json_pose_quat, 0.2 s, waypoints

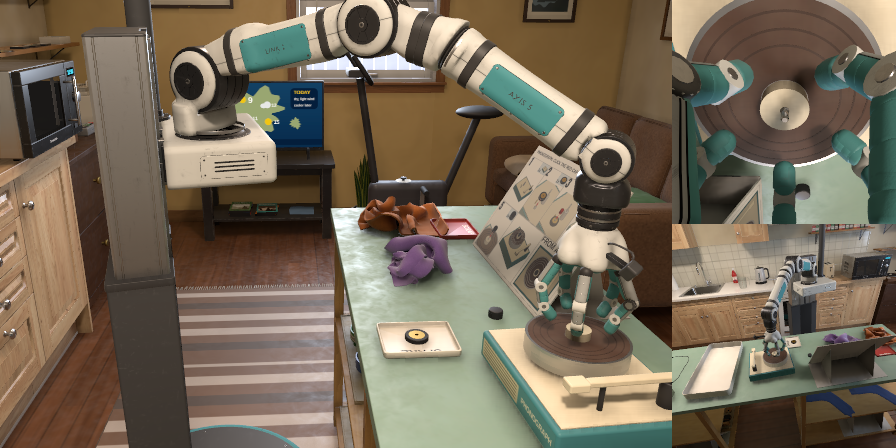R 560 -507 132, 0 1 -100, -45 89 1, 73, tips 0 -45 147, 43 -14 147, 26 36 147, -26 36 147, -42 -14 147. Base. Camera -49 -1200 573, 27 90 -33, 96 -28 1
{"arm": {"position": [0.560, -0.507, 0.132], "rotation": [0.001, 0.230, -0.973, -0.003], "gripper": 0.073, "thumb": [0.000, -0.045, 0.147], "index": [0.043, -0.014, 0.147], "middle": [0.026, 0.036, 0.147], "ring": [-0.026, 0.036, 0.147], "little": [-0.042, -0.014, 0.147]}, "base": [0.000, 0.000, 0.000]}

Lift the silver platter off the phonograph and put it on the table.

{"arm": {"position": [0.560, -0.507, 0.118], "rotation": [0.000, 0.230, -0.973, -0.003], "gripper": 0.055, "thumb": [0.000, -0.034, 0.147], "index": [0.032, -0.011, 0.147], "middle": [0.020, 0.027, 0.147], "ring": [-0.020, 0.028, 0.147], "little": [-0.032, -0.010, 0.147]}}
